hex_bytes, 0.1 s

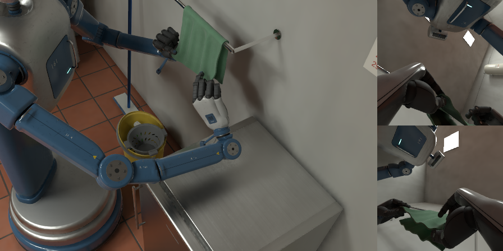R 115 1058 1164, 4 -25 97, -63 -76 -17, 24, tips 21 35 177, 22 98 179, 9 61 106, -14 57 94, -30 55 85. L -8 1060 1327, 46 -34 -82, 63 78 3, 0, tips 20 -55 177, 24 -74 179, 9 -64 89, -15 -60 79, -31 -59 72. Camera 2176, 3 75 66, 100 -4 0

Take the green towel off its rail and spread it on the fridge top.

7F6800802800800800D28800800800800800800800800800800800800800800800800800800800800800FFF800800800800800800800800800800800800800800800
